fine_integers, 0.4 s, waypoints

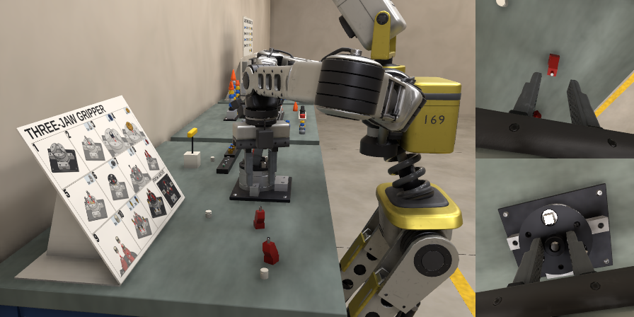R 345 -13 947, 18 0 -98, 0 -100 0, 32. L 315 237 970, 0 0 -100, -95 -30 0, 36. Base. Camera 242 1135 1257, 13 -96 -26, -99 -13 0
34523,-1330,94659,31286,-44,2816,3196,31532,23743,96988,25322,-18551,28,3595,0,0,0

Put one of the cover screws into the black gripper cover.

35082,-2290,98750,31278,778,2572,3192,31546,23721,96963,25320,-18551,24,3595,1,0,0
